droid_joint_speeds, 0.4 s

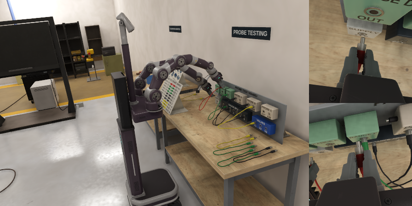R joints -7 27 27 60 -6 33 11, 664 -132 282, 55 0 -84, 1 -100 0, 13. L joints -18 40 32 54 -24 23 38, 661 33 156, 54 -1 -84, -1 -100 0, 13. Torso joints 741. Base. Camera -334 -1690 867, 24 90 -35, 95 -29 -10

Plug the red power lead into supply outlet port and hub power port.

[0.00, -0.01, 0.00, 0.01, 0.00, 0.00, 0.00, 1.00, 0.00, 0.36, 0.01, -0.25, -0.13, -0.10, 0.14, 1.00, 0.000, 0.000, 0.000, 0.000]
